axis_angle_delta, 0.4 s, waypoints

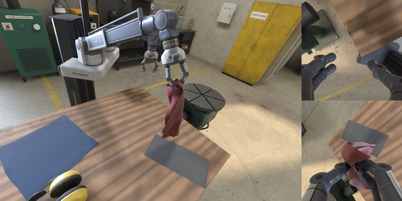R 620 -649 335, 38 -27 -88, -92 -15 -35, 0, tips 0 -7 146, 12 6 147, -12 4 148. L 483 -185 172, 0 0 -100, -97 -23 0, 58, tips 0 38 146, 12 -37 147, -12 -37 146. Camera 500 -1153 609, 3 80 -60, 99 7 14

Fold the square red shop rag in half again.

right position: -3.1 4.2 0.4; rotation: 0.07 0.69 0.72 17.2; thumb: 0.0 1.3 -0.7; index: 0.0 -1.0 -0.4; middle: 0.0 -1.1 -0.5
left position: 0.0 0.0 0.0; gripper: 5.9; thumb: 0.0 0.1 0.0; index: 0.0 0.0 0.0; middle: 0.0 0.0 0.1
